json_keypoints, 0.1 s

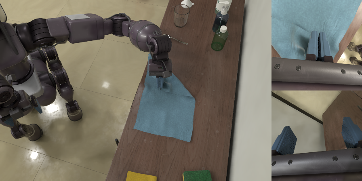R 587 75 955, 0 0 -100, 0 100 0, 94. L 658 603 853, 40 -22 -89, -49 -87 0, 3. Camera 1108 295 1691, -48 20 -85, 47 88 -5
{"right": {"points": [587.2, 74.6, 1075.4, 587.2, 17.9, 955.3, 587.5, 131.9, 955.6]}, "left": {"points": [609.6, 629.4, 959.5, 652.0, 593.0, 852.7, 663.2, 612.8, 852.8]}}

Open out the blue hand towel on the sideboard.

{"right": {"points": [587.2, 74.7, 1075.4, 587.2, 18.0, 955.3, 587.4, 132.0, 955.6]}, "left": {"points": [603.5, 636.9, 966.8, 651.2, 601.2, 861.9, 660.6, 624.1, 861.3]}}
